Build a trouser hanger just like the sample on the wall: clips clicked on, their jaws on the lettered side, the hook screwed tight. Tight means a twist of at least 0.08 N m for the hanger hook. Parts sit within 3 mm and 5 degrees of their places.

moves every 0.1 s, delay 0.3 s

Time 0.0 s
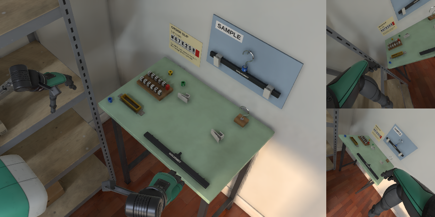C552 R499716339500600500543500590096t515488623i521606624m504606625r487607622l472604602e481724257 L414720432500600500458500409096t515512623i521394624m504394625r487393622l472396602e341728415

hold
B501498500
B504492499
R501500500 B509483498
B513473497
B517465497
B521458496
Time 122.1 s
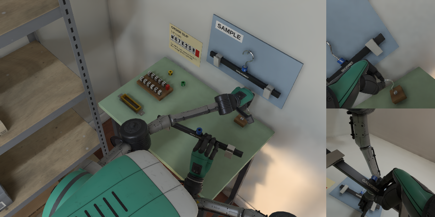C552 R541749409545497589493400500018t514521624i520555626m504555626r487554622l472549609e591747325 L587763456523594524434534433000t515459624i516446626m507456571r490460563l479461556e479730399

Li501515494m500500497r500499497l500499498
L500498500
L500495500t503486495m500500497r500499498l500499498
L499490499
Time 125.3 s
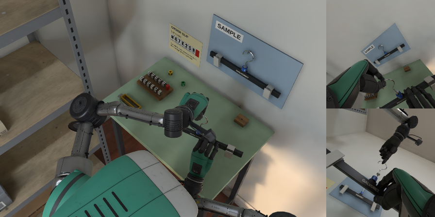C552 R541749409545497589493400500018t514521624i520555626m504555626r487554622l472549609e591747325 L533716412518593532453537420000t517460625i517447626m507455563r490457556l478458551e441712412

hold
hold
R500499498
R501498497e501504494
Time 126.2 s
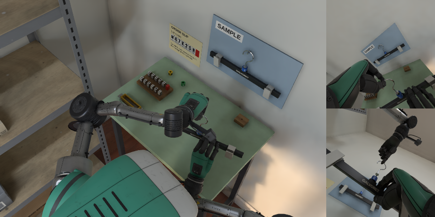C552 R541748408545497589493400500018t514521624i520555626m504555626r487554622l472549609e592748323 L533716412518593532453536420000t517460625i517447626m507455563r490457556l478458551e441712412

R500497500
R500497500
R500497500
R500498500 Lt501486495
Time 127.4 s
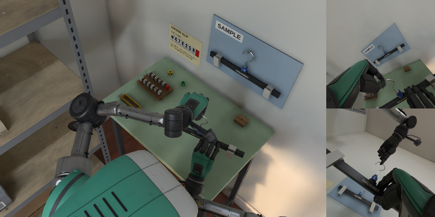C552 R542747407545497589493400500018t514521624i520555626m504555626r487554622l472549609e592748322 L533716412518593532453536420000t516460625i517447626m507455563r490457556l478458551e441712412

hold
L501501500497501502500t502489497i501511496
L504502504483503512500t501497499i500504499
L506505506471509522500t500501500i500499500e521488496
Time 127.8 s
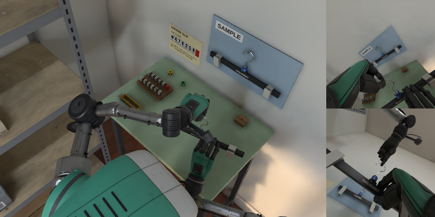C552 R542747407545497589493400500018t514521624i520554626m504554626r487554622l472549609e592748322 L534717411520593531448537423000t516460625i517446626m507455563r490457556l478458551e440714412

L505504504477528520500t500502500e506493498
L502500501491547509500t500503500i500498500e489508502
L498498500498557501500i500495501e487519504
L498499500500559499500i500494500e496520503
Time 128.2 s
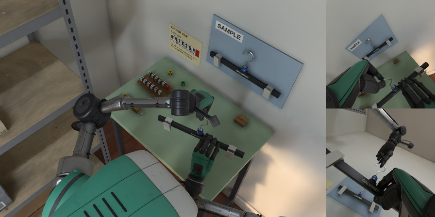C552 R542747407545497589493400500018t514521624i520554626m504554626r487553622l472549609e592748322 L535719412502600504436504423000t516461625i517447626m507455563r490457556l478458551e444712411

L500499500500559498500i500494500
L501499500500559498500i500494499
L500500500500559499500i500494498
L500500500500560499500i500493498
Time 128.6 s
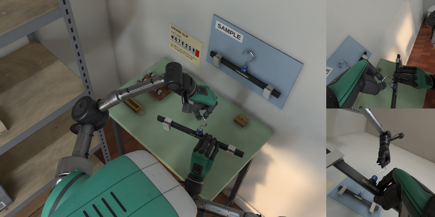C552 R541747407545497589493400500018t515521624i520554626m504554626r487553622l472549609e592748322 L535719412499600500400499492000t517464625i517446626m507455563r490457556l478458551e442716412

L500500499500560500500e542481487
L500499498500552500500t498498499i499496499m500501508r500503507l501502506e532466485
Rl499500500 L500498500500511500500t498504500i498496500e494472497
L499498500501466500500t498515500i498489500e458489510
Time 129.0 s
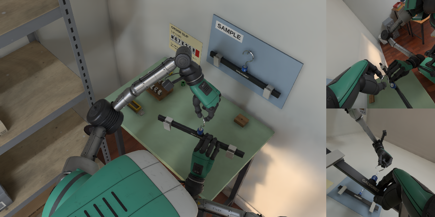C552 R542747407545497589493400500018t515521624i520555626m504554626r487553622l472549609e592748322 L535719412500600500428501570001t517463625i517438625m507455563r490457556l478458551e454719410

L497501501500442500500t499522500i499485501r500500502e445505514
L497500501500437500500t500519500i500487501m500500502r500500502l500500502e448502509
L500500500500436500500m500500503r500500502
L502501499501436500500r500500502
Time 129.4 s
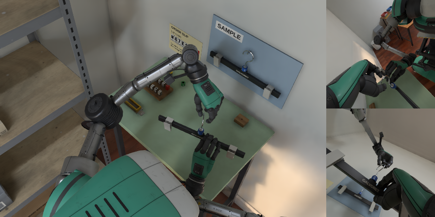C552 R542747407545497589494400500018t515521624i520555626m504554626r487553622l472549609e592748322 L536719411499600500427499569013t515471625i515430625m507456571r490460563l479460557e454709409

L501498498501437499500r500500502l500501501
L499499498501437499500
Rt501529491l501499500 L499499500501437499500e510470490
L501499500501437500500e523463485
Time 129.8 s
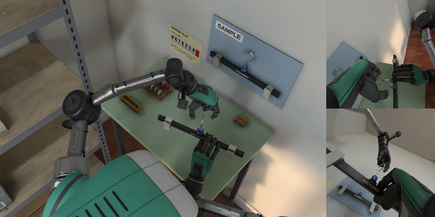C552 R542747407545497589493400500018t515521624i520555626m504554626r487553622l472549609e592749322 L535719412498600499401498486033t515486625i515420626m507456574r490460565l479460559e437707411

L501499500502437500500e534464481
L501500499502437501500t500497500i500503500e542465476
L501501499501437501500t500491500i500509500e544458465
L500499500501437501500t500488500i500512500e546455454
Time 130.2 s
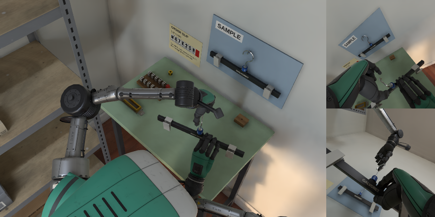C552 R541747407545497589493400500018t515521624i520555626m504554626r487553622l472549609e592748322 L535719411500600498449498414033t515487625i515420626m507456574r490460566l479461559e439695407

L498499500501437502500t500488500i500513500e549467452
L499497500501446501500t500489500i500507500e545485462
R500499500 L501497500501487500500t500496500i500506500e511491484
L500500501500533500500t500498499i500503499e473492507
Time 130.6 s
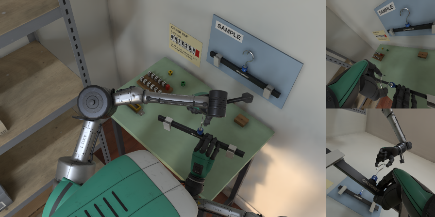C552 R542747407545497589493400500018t515521624i520555626m504554626r487553622l472549609e592748322 L535719411500600499536499407020t515478625i515429626m507456574r490460566l479461559e456679394

L498499501500558500500t500496498i500507498r500500499e449493519
L497499499500563499500t500498500i500501500r500500501e445505527
L499499498500563499500t500497499i501504499r500500499e446517530
L501500499500564499500t500493498i501508498m500500498r500500498l500499498e449525529
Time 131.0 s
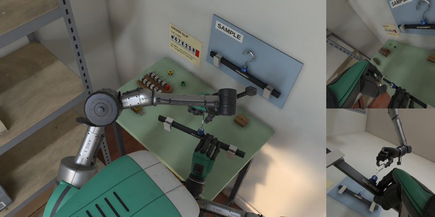C552 R542747407545497589494400500018t515521624i520555626m504554626r487553622l472549609e592749322 L536719412499600499536499407009t515471624i516437625m507456574r490460566l479461559e462673386

L502500500500564499500t501488497i502513496m500500497r500500497l501500497e455530526
L500499500500563499500m500500497r500500497l501499497e465534524
L499499500500562499500t500493498m500500497r500500497l501499498e477536521
L499498500500561498500t499499500i500501500m500500497r500500497l500500498e490536519
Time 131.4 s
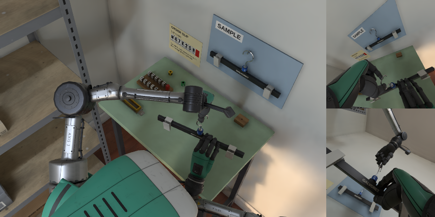C552 R542747407545497589493400500018t515521624i520555627m504554626r487553622l472549609e592748322 L535719411499600499450499413002t516466623i516442624m507456573r490460564l479461558e440678397

L500499500499562499500t499502501i500499501m500500497r500500497l500500498e505536517
L501498501499563499500t499503501i500498501m500500497l500500498e520530513
L501500501499563499500r500499499l500499499e535525509
L501499500499563499500m499500500e547518503
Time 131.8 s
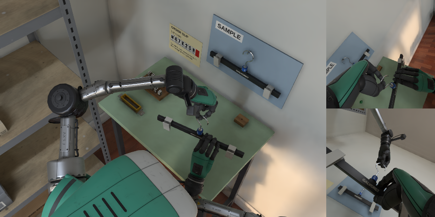C552 R541746407545497589493400500018t515521624i520555627m504554626r487553622l472549609e592748322 L535719411499600500402499482000t516462622i517446623m507456569r490460561l479460555e431692405

L500500499499563499500t499502500m500500502r500499502l500500502e557509496
L500500499499561499500t499502501i500500501m500500503e561500487
Rt500529491 L500499499499541500500m500500503r500500503l500501503
L500499498499518500500
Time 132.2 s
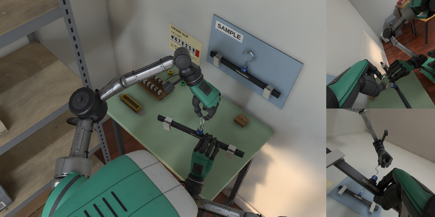C552 R541747407545497589493400500018t515521624i520555627m504554626r487553622l472549609e592748322 L535719412500600500425499566000t516464623i516443624m506456567r490459560l479459554e443702409

Li499500500m500500502r500501502
Lt499501500l500500501
Lm500500502r500500501
Lr500500501
